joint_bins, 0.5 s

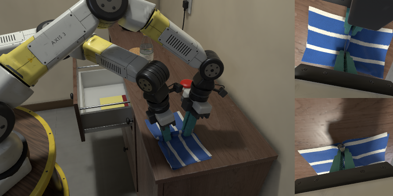R joints 7 60 -48 79 -144 -64 -20, 556 -466 240, -17 12 -98, -60 -80 1, 8. L joints -24 90 72 69 -94 76 57, 497 -418 240, 17 -12 -98, -60 -80 -1, 5. Camera -87 -698 884, 68 42 -60, 52 -85 0

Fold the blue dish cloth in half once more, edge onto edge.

129 128 129 127 128 127 127 83 128 128 128 128 128 128 128 13
